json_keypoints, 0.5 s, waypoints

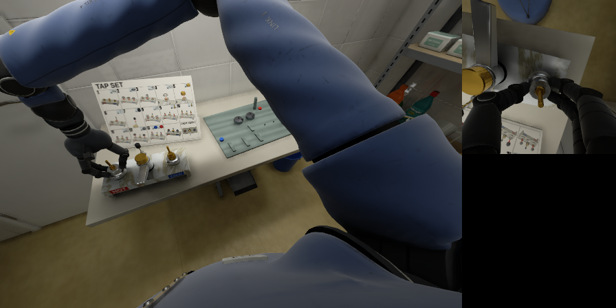R 582 303 103, -1 1 -100, -21 98 1, 31, tips 0 -27 176, 15 26 178, -15 26 178. Base. Camera 132 -22 590, 62 -18 -77, -28 -96 0
{"arm": {"points": [582.5, 301.6, 223.1, 587.0, 278.0, 102.9, 576.2, 327.3, 103.4], "thumb": [0.0, -27.3, 176.3], "index": [15.2, 25.6, 177.8], "middle": [-15.2, 25.8, 177.8]}, "base": [0.0, 0.0, 0.000]}

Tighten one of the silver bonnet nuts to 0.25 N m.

{"arm": {"points": [579.9, 302.2, 225.2, 573.2, 286.8, 105.1, 585.2, 320.1, 105.3], "thumb": [0.0, -8.0, 168.8], "index": [15.2, 11.9, 173.7], "middle": [-15.2, 11.3, 172.8]}, "base": [0.1, 0.0, 0.000]}
